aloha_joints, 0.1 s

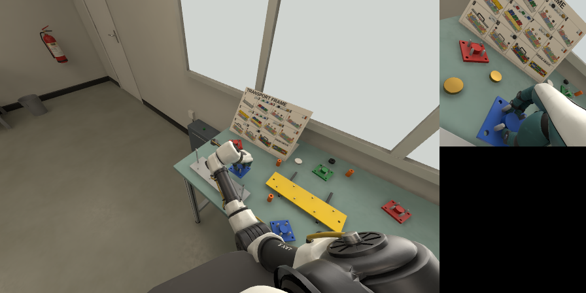R joints 20 -2 80 -36 -85 66, 503 -313 905, 0 0 -100, 39 -92 0, 23, tips 15 29 124, 23 66 125, 6 67 125, -10 43 56, -22 42 51. Torso joints 453. Base. Head -22 45. Camera 66 -33 1558, 65 -26 -71, -37 -93 0
[0.342, -0.029, 1.404, -0.622, -1.477, 1.148, 0.23, 0.015, 0.029, 0.124, 0.023, 0.066, 0.125, 0.006, 0.067, 0.125, -0.010, 0.043, 0.056, -0.022, 0.042, 0.051, 0.453, 0.000, 0.000, 0.000, -0.383, 0.786]

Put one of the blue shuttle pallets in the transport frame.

[0.342, -0.029, 1.405, -0.621, -1.477, 1.148, 0.08, 0.017, 0.049, 0.117, 0.022, 0.057, 0.122, 0.006, 0.056, 0.121, -0.010, 0.043, 0.056, -0.022, 0.042, 0.051, 0.453, -0.021, -0.013, 0.097, -0.382, 0.786]
